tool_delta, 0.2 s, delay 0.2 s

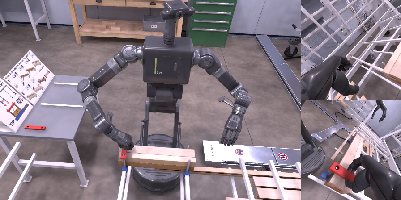R -118 1055 789, 0 100 1, 100 0 -8, 23, tips 15 26 124, 24 64 125, 6 65 125, -10 43 56, -22 42 51. L 404 912 739, -16 94 -30, 47 34 82, 60, tips 15 -9 124, 21 -84 125, 4 -84 125, -12 -85 122, -27 -87 109. Base. Camera 1261, 2 66 75, 100 -2 0

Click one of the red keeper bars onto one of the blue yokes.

R500499517500500500485t501512497i499492498m500495498r500500500l501500501 L500500500500500500500 B500500500
